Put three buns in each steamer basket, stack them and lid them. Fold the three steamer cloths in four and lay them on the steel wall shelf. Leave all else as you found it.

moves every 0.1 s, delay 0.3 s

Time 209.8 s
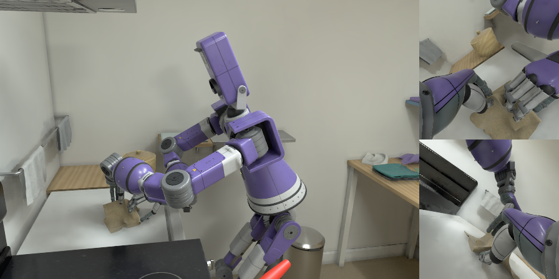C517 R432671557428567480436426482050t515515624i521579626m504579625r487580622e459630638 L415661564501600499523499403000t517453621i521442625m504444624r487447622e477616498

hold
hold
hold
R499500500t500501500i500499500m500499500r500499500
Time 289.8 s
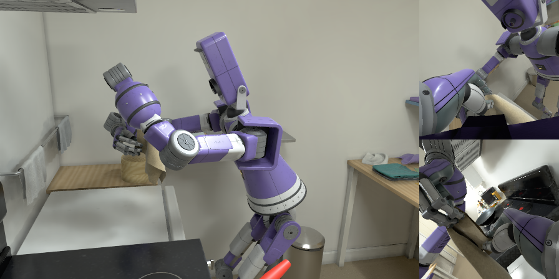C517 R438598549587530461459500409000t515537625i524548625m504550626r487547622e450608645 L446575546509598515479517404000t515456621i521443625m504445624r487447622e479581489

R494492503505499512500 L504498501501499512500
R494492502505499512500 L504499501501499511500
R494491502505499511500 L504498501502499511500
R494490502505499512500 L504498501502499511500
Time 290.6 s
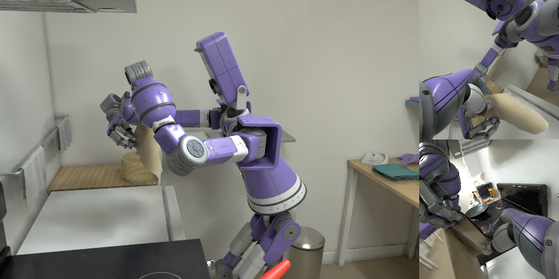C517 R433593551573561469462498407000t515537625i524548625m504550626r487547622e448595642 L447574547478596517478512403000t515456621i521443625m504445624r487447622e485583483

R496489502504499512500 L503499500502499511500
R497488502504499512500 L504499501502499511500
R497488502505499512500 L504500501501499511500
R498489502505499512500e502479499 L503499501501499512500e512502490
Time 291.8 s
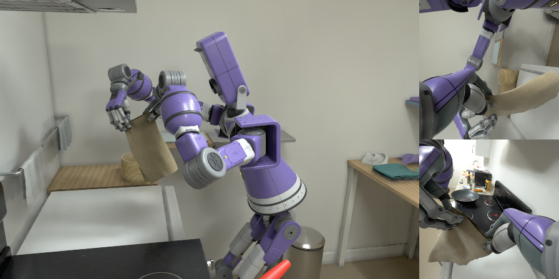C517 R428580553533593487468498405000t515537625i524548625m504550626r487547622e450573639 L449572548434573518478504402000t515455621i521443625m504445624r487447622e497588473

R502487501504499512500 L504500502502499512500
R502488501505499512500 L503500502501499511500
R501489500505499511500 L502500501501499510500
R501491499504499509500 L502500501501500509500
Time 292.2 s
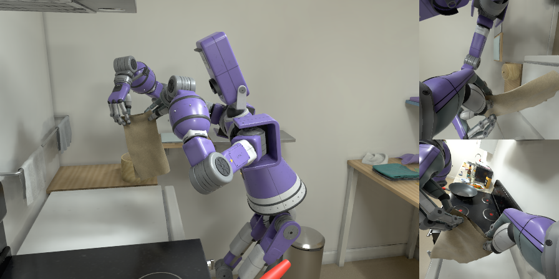C517 R427575554517598493471499404000t515537625i524548625m504550626r487547622e451566638 L450571549423561518479502402000t515455621i521443625m504445624r487447622e502590470

R501494500502499506500 L501500501501500506500
R501496500501500504500 L501500501501500504500
R500498501501500503500
R500499500
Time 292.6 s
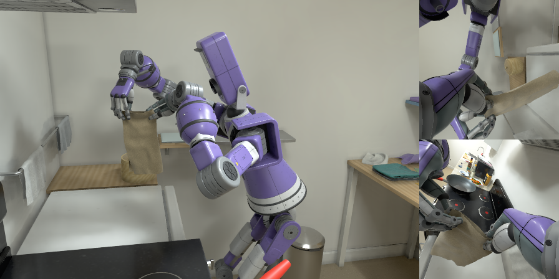C517 R427571554503600499472500404000t515537625i524548625m504550626r487547622e453561637 L451571549415549517480500402000t515455621i521443625m504445624r487447622e507593468

L500500499
hold
hold
hold
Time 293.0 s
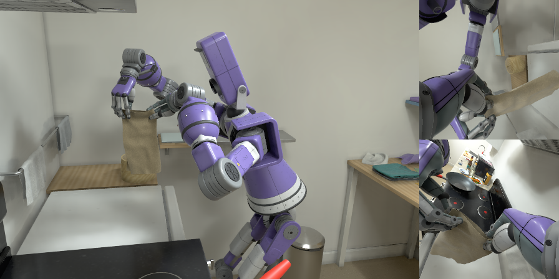C517 R427570554499600500472500404000t515537625i524548625m504550626r487547622e453560638 L451570549413547518480500402000t515455621i521443625m504445624r487447622e508593467

hold
hold
hold
hold
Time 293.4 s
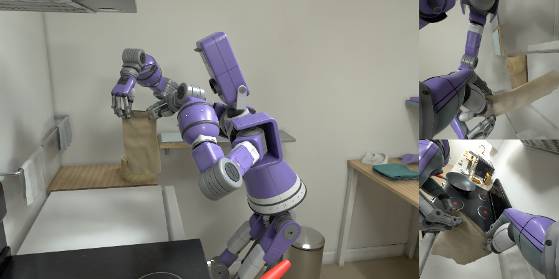C517 R427570554500600500472500404000t515537625i524548625m504550626r487547622e453560638 L451570549413547518480500402000t515455621i521443625m504445624r487447622e508593467

B492499495
B477499485
B460498475
B451498470
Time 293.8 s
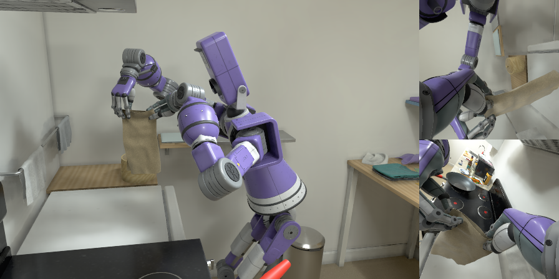C517 R427570554500600500472500404000t515537625i524548625m504550626r487547622e453560638 L451570549414547518480500402000t515455621i521443625m504445624r487447622e508593467

B450497470
B461498476
L495502499500499500500 B477499485
Ri496489495 B492500493
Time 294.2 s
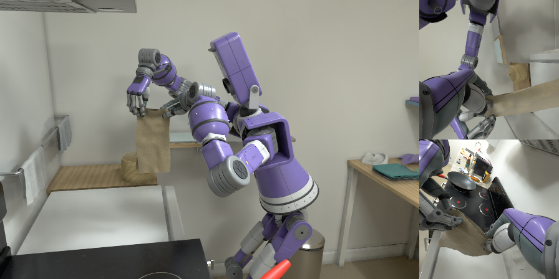C517 R442570566500600500466500406000t515537625i524548625m504550626r487547622e470560646 L465570559415547524473500404000t515455621i521443625m504445624r487447622e515593472

B499499490
B499497480
B495495467
B491493456
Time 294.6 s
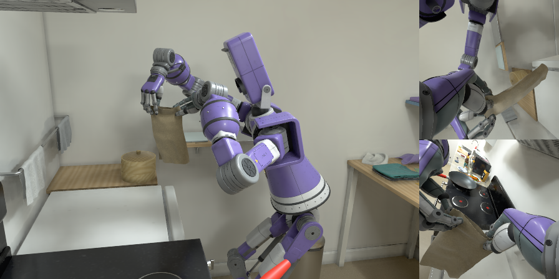C517 R449570572499600500462500408000t515538625i524549625m504550626r487547622e484560652 L472570564415547526470500405000t515455621i521443625m504445624r487447622e520593476

B489492446
B487491437
B486490431
B485489424
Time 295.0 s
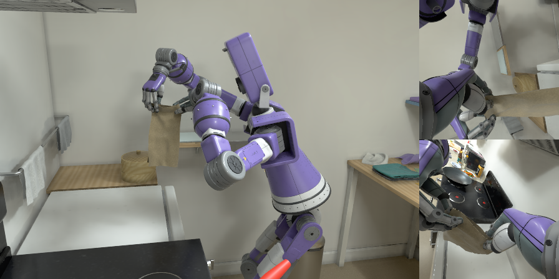C517 R450570587500600500452500412000t515538625i524549625m504550626r487547622e491560660 L472570577419547535461500408000t515455621i521443625m504445624r487447622e512593482

B484489420
B484489419
B484489418
B484489417
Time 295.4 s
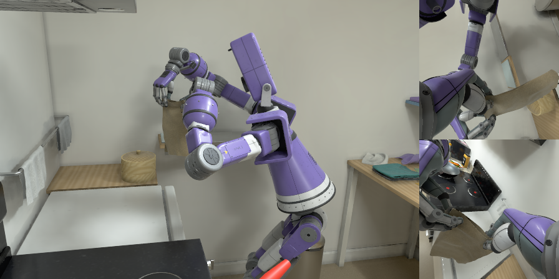C517 R457570616500600500435500424000t515538625i524549625m504550626r487547622e512560679 L476571602428547551443500418000t515455621i521443625m504445624r487447622e497593500

B484489419
B485490425
B486490430
B488492439
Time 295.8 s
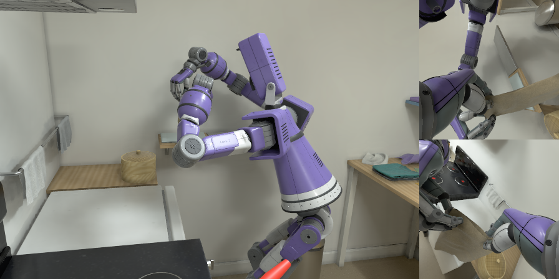C517 R472570647500600500419500441000t515538625i524549625m504550626r487547622e540560695 L488571628442547566425500434000t515455621i521443625m504445624r487447622e484593525

B490493447
B492494458
L499500499 B494495468
B496497479
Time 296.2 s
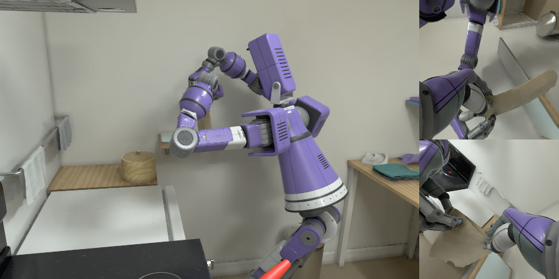C517 R490570668499600500409499457000t515538625i524549625m504550626r487547622e567560703 L502570647455547576414500450000t515455621i521443625m504445624r487447622e478593548

B498499490
hold
hold
hold
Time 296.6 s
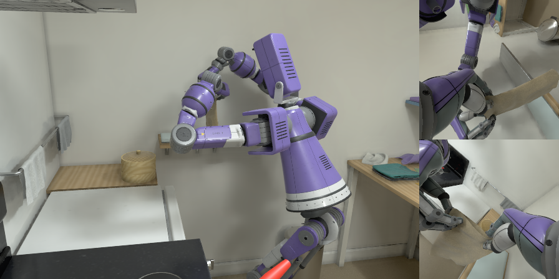C517 R499570677499600500406499465000t515538625i524549625m504550626r487547622e581560705 L509570655462547580410500457000t515455621i521443625m504445624r487447622e477593559

hold
hold
hold
hold
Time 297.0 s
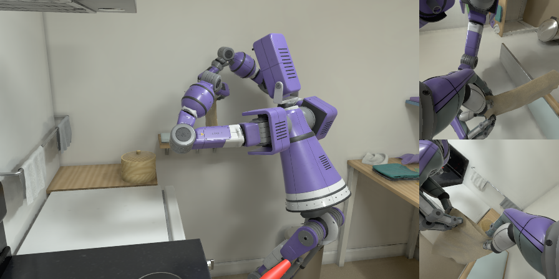C517 R499570677500600500406500465000t515538625i524549625m504550626r487547622e581560705 L509570654462547580410500457000t515455621i521443625m504445624r487447622e477593559

hold
hold
hold
hold
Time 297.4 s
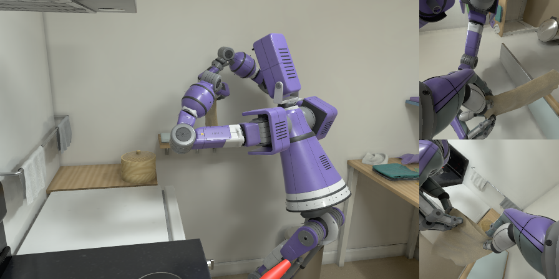C517 R499570677500600500406500465000t515538625i524549625m504550626r487547622e581560705 L509570654462547580410500457000t515455621i521443625m504445624r487447622e477593559

hold
hold
hold
hold
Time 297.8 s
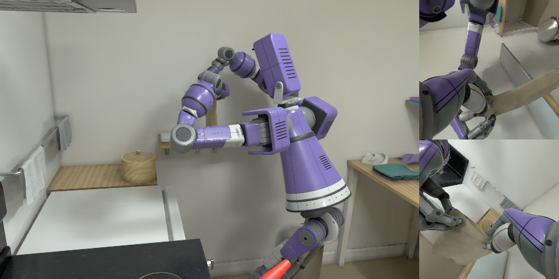C517 R499570677500600500406500465000t515538625i524549625m504550626r487547622e581560705 L509570654462547580410500457000t515455621i521443625m504445624r487447622e477593559

R503500503 L503500503
R506500507500501500500 L506500506500501500500
R511500511 L510499510
R515500515501502500500 L513499514500501500500
R519500518501502500500 L517500518499502500500
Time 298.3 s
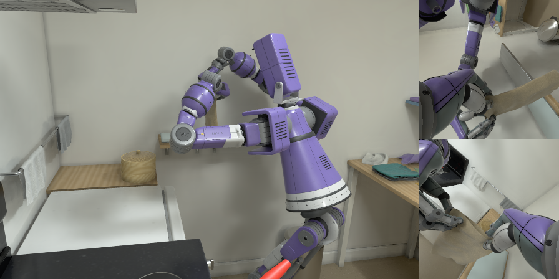C517 R499570677500600500406500465000t515539625i524549625m504550626r487547622e582560705 L509570655462547580410500457000t515455621i521443625m504445624r487447622e477593560

R521500521501502500500 L519500520499503500500
R523500523500502500500 L521500522
R523500523501502500500 L522501522500502499500
R524499524501502500500e524503510 L522500522500503499500
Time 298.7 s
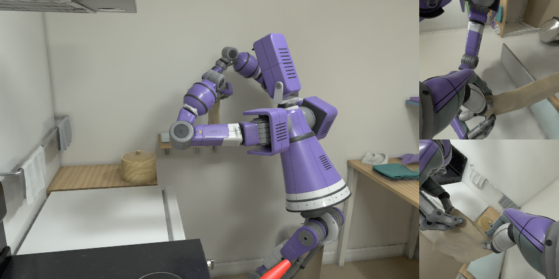C517 R506570684499600501405500468000t515539625i524549625m504550626r487547622e589562710 L515570662464547580409500459000t515455621i521443625m504445624r487447622e475592572

R524499524501503500500e525503509 L522500522500503500500
R523500523e524504508 L522499523500503500500
R524502522501502500500e522505507 L522501524499503500500
R523498521501502500500e521503505 L521499523
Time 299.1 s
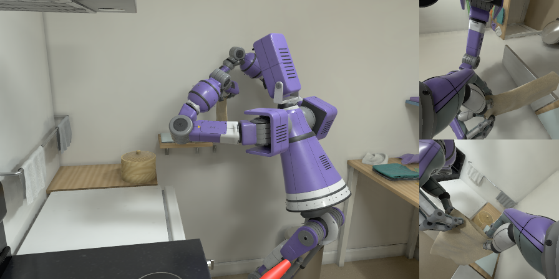C517 R514570693499600502405500470000t515539625i524549625m504550626r487547622e596564714 L523571670467548581407500462000t515455621i521443625m504445624r487447622e475590583

R523500522501503500500e520504505 L522501522499502500500
R523497523501503500500e520502504 L522498522500503500500
R523500524 L521501523500503499500
R523501523501502500500 L520503523500502499500
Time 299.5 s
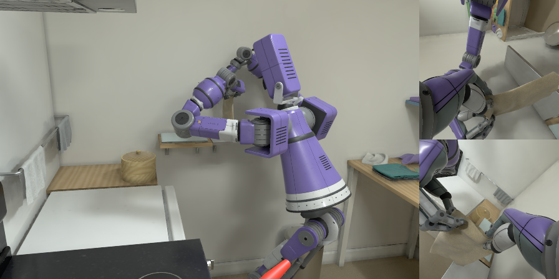C517 R523571703499600503404500474000t515539625i524549625m504550626r487547622e606565717 L531571680470549582406500465000t515455621i521443625m504445624r487447622e477588597

R523500523501503500500 L521503523500502500500
R524500523501503500500 L521503522499503500500
R524502522502503500500 L520505521499503500500
R523504522502503500500 L519505521499503500500
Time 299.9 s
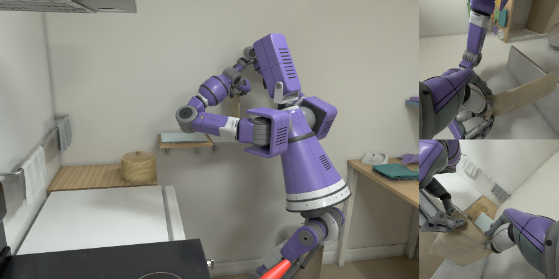C517 R532570712499600504403500477000t515539625i524549625m504550626r487547622e614567719 L540571690473550582405500469000t515455621i521443625m504445624r487447622e481586608

R523505522502503500500 L520505521499503500500
R524505522502503500500e520504500 L520505521500503499500
R524505521502503500500e521503499 L520506521500503499500
R521505519 L517505519499503500500
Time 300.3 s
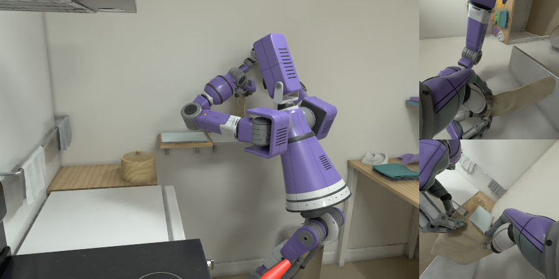C517 R543571723498600507402500482000t515539625i524549625m504550626r487547622e624570721 L549573701477552582404500473000t515455621i521443625m504445624r487447622e487585620

R517505516501502500500 L514504516499503500500
R512503513501502500500 L511503511
R509501509 L508502507500501500500
L504501503
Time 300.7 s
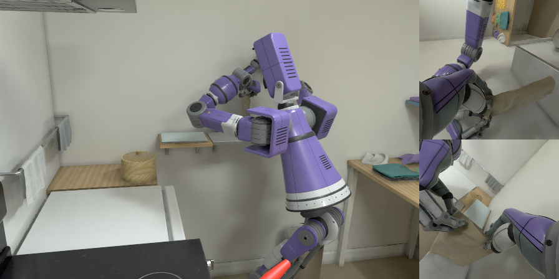C517 R551573731498600509401500485000t515539625i524549625m504550626r487547622e630572721 L556575709480552583403500477000t515455621i521443625m504445624r487447622e492585626

R502500501 L501500501
hold
hold
L500500500
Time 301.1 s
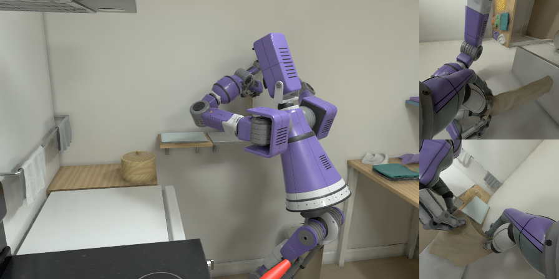C517 R555574736498599510401500487000t515539625i524549625m504550626r487547622e633573721 L559576712482553583402500478000t515455621i521443625m504445624r487447622e494585629

hold
hold
hold
hold
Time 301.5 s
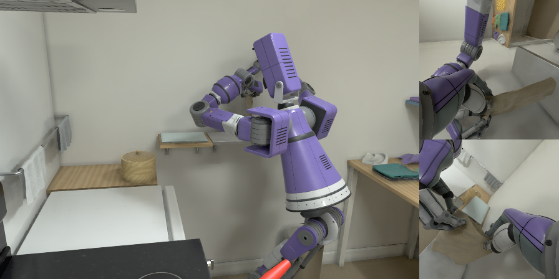C517 R555574736498599510401500487000t515539625i524549625m504550626r487547622e633573721 L559576712482553583402500478000t515455621i521443625m504445624r487447622e494585629

hold
R498502500 L498502500
R495504500 L496504499
R492507499 L493506498
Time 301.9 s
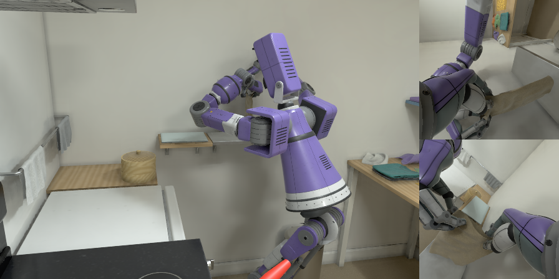C517 R555574735498599510401500487000t515539625i524549625m504550626r487547622e633573721 L559576712482553583402500478000t515455621i521443625m504445624r487447622e494585629

R490508499 L490507498
R488511499 L487510497
R486512498 L486511497
R484512497 L484512496
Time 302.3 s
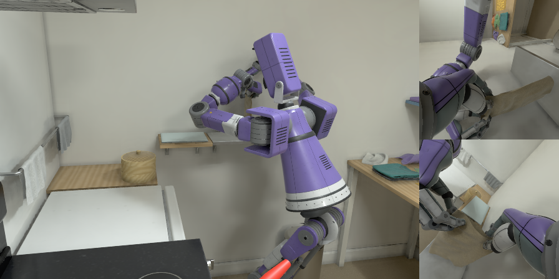C517 R554575735498599510401500487000t515539625i524549625m504550626r487547622e632573721 L558578712482553583402500478000t515455621i521443625m504445624r487447622e493586628

R483511497 L484511496500500499500
R481510497501500499500 L482510496500500498500
R480509498501501497500 L481509497500500498500
R480508498501501497500 L481508497500500497500
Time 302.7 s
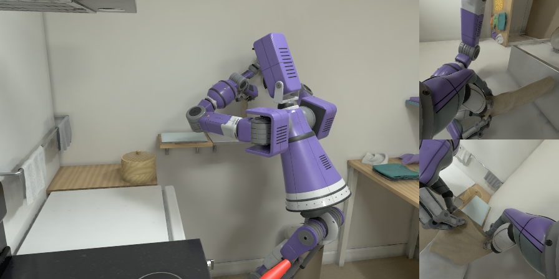C517 R548580734498599510401500487000t515539625i524550625m504550626r487547622e629575721 L552582711482553583402500478000t515455621i521443625m504445624r487447622e490590624

R480507497501500498500 L481507497500500497500
R480507497500500498500e484496500 L481506497500500497500
R481507498500500498500 L481507497500500498500e492508486
R481507498501500497500 L480508497500500498500e492508485
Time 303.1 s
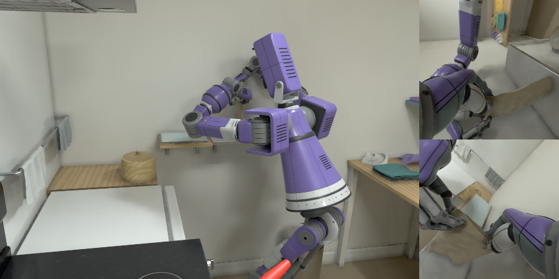C517 R540584733502599511401503487000t515539625i524550625m504550626r487547622e623575722 L545586709483553583402503478000t515455621i521443625m504445624r487447622e486595618

R481505497501500498500 L481506497501500498500e493507485
R481510498500500497500 L482509497500500497500e494511486
R482509498501500497500 L482509497500500497500
R482510497501500497500 L482510497500500497500
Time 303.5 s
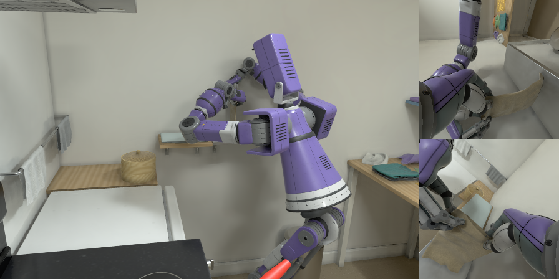C517 R532586731505599512401506487000t515539625i524550626m504550626r487547622e616573721 L537588708485553584403507479000t515455621i521443625m504445624r487447622e483599612

R482512496501500498500 L481512497500500497500
R482512497500500498500 L482511498501500497500
R483511498501500497500 L483511498501500497500
R484512498501500497500 L484513497500500497500
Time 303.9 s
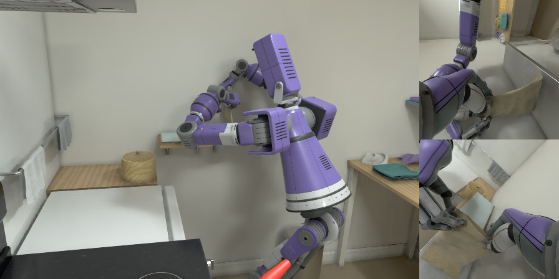C517 R525590730509599512401511487000t515539625i524550626m504550626r487547622e608573720 L530592706488553584403511479000t515455621i521443625m504445624r487447622e481604607

R484513499501500497500 L485513497500499497500
R484514499 L485513498
R484513499500500498500 L484513498500500498500
R485514499500500498500 L485514498
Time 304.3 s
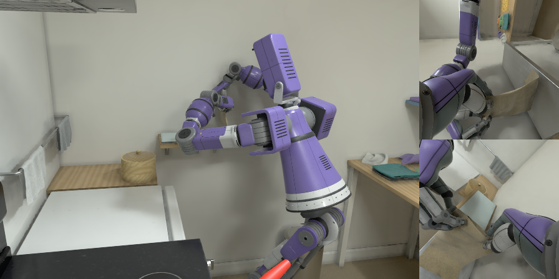C517 R518595729513598513402515488000t515539625i524550626m504550626r487547622e601574719 L522597705490553584403515479000t515455621i521443625m504445624r487447622e481609601

R485515498 L485515497500500498500
R485514498501500499500 L485514497
R485513498 L486514497500500499500
R486512498500500499500 L487513498500500499500
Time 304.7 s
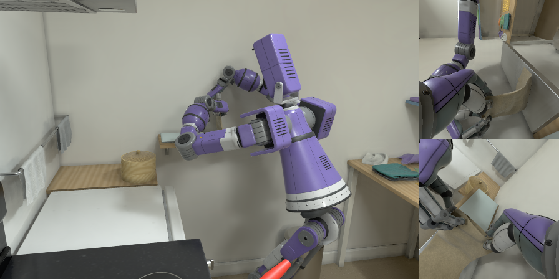C517 R512601728517598513402518488000t515539625i524550626m504550626r487547622e594575717 L516603704491553585404518479000t515455621i521443625m504445624r487447622e481613597

R488511499500500499500 L489511498500500499500
R491508499 L492507498500500499500
R494505499 L494505498
hold
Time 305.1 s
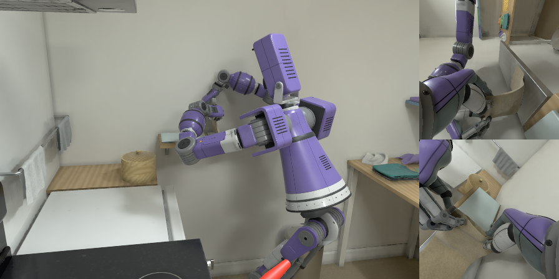C517 R506606727518597514403520488000t515539625i524550626m504550626r487547622e589577715 L510609703492553585404520479000t515455621i521443625m504445624r487447622e481617594

R499501500
L500500500
hold
hold
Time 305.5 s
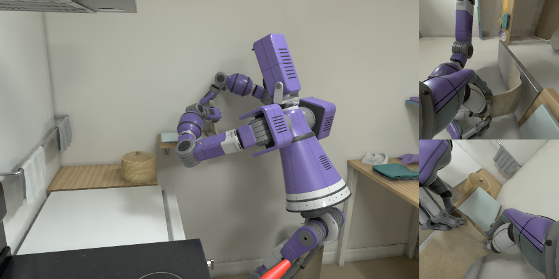C517 R503609726518597514403520488000t515539625i524550626m504550626r487547622e586578714 L508611702493553585405521479000t515455621i521443625m504445624r487447622e481619592

hold
R502500501500500501500 L502500500500500501500
R505500501500500502500 L504500500500500503500
R508501501500500504500 L507501500499500505500
R510501501499500506500 L509501500499500506500
R512502501498500508500 L512502501499500508500
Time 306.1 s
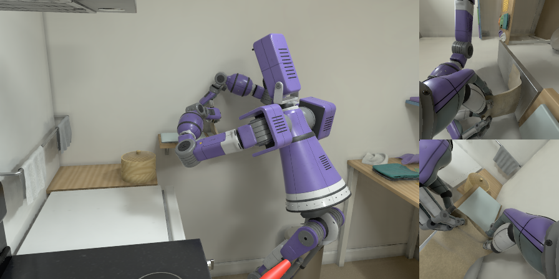C517 R503609726518597514403520488000t515539625i524550626m504550626r487547622e587579714 L508611702492553585404520479000t515455621i521443625m504445624r487447622e481619592

R514503502498499509500e531509511 L514502501499500509500
R515504502499499510500 L514502501498500509500e498489506
R516505502499500510500 L514503501498500509500
R515504502498500510500 L514502501499500510500
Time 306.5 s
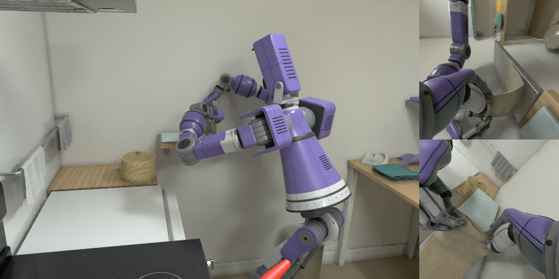C517 R506609726510599513401512488000t515539625i524550626m504550626r487547622e594581718 L511612703488553584403512478000t515455621i521443625m504445624r487447622e481617594

R514507502498500510500 L514506501498500510500
R514505502498500510500 L513505502498500510500
R514506502498500510500 L511505502499500510500
R514507503498500510500 L512506502499501510500
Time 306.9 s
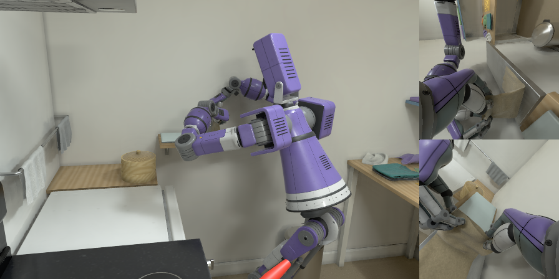C517 R512611727497599511401498487000t515539625i524550626m504550626r487547622e607586722 L517613704480553583402498478000t515455621i521443625m504445624r487447622e481613597

R513508502498500510500 L512506502498500510500
R513508502498500510500 L512508501498500510500
R513509502498500510500 L511508501499500509500
R512509502499500510500 L510509501499500509500
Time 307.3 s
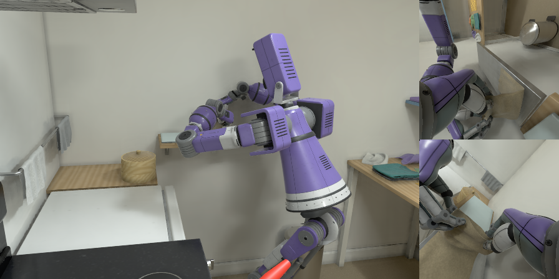C517 R517614728482598508402484487000t515539625i524550625m504550626r487547622e619591723 L521615705473551582404484479000t515455621i521443625m504445624r487447622e481611601

R511511502499500509500 L511510501498500509500
R510511502498499509500 L512511502498500509500
R510511502498499509500 L511511502498500509500
R510512502499500509500 L510512501499500509500
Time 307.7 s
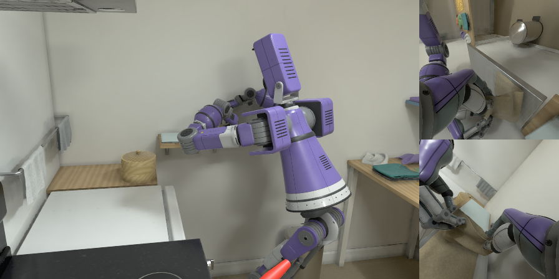C517 R522617729469595505406469488000t515539625i524549625m504550626r487547622e630597722 L526618705466549580407470479000t515455621i521443625m504445624r487447622e482609606

R510512502499500508500 L509512501499500508500
R509513501499500507500 L508512500499500507500
R509513501499500507500 L507511501499500507500
R507511500499500506500 L506511501499500506500t502491497
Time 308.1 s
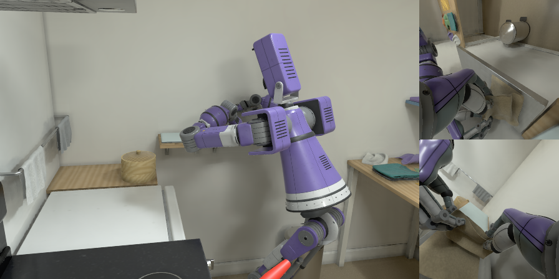C517 R525621730457590503410457488000t515539625i524549625m504549626r487547622e639601720 L530623706460547579412458480000t515455621i521443625m504445624r487447622e485609611

R506510501499500504500 L506509501499500504500
R504508501499500503500 L504507500499500503500
R503505501 L503505500i499510497r500501500
R501503500500500501500 L502503500500500501500
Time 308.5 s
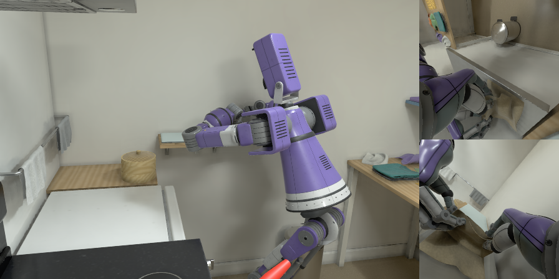C517 R529626730448585501415449489000t515539625i524549625m504549626r487547622e646605718 L533628707455544578416449481000t515455621i521443625m504445624r487447622e487610615

R500501500500500501500 Li499510496
Lt502490496i499510496
hold
R501500500
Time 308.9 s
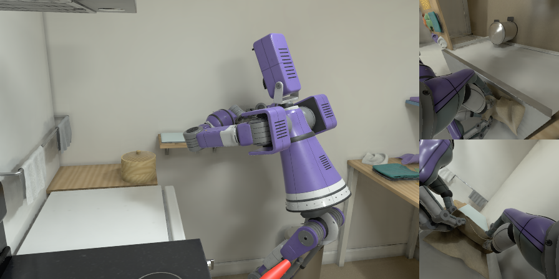C517 R530628731446584501417446490000t515539625i524549625m504549626r487547622e647606717 L534630707454543578418446481000t515455622i521443626m504445624r487448622e488610616

R503500500 L501500500
R505501501 L502501500
R506501501 L504501500
R506501501 L504500500
